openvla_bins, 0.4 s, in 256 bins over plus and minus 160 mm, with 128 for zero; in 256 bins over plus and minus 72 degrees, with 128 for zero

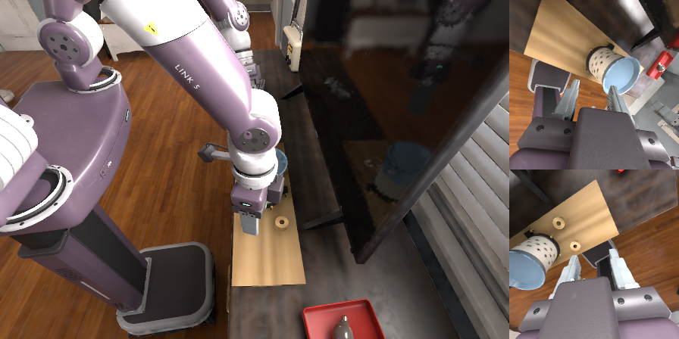R 1 89 478, 1 67 75, -28 72 -64, 51. L -13 -159 681, 18 89 42, 37 33 -87, 50. Base. Camera 1540, -1 -67 -74

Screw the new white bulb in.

done
